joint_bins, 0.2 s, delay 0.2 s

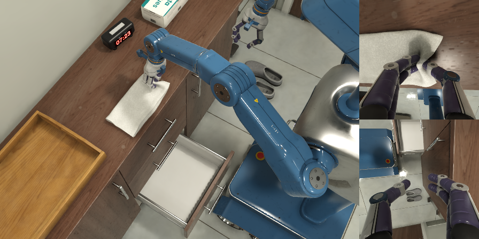R joints 165 14 120 2 -36 -5, 483 -215 882, 15 24 -96, 99 -3 14, 36, tips 0 -27 145, 12 26 147, -12 26 146. L joints 120 -17 48 0 -65 97, 700 91 821, 11 11 -99, -13 -98 -12, 3, tips 0 14 146, 12 -6 147, -12 -7 146. Torso joints 556. Camera 213 629 1955, 25 -36 -90, -85 -53 -2

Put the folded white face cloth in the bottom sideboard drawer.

128 128 128 128 128 128 73 128 128 128 128 128 128 128 128 128 136 132 136 138 132 131 0 128 128 128 128 128 128 128 128 128 128
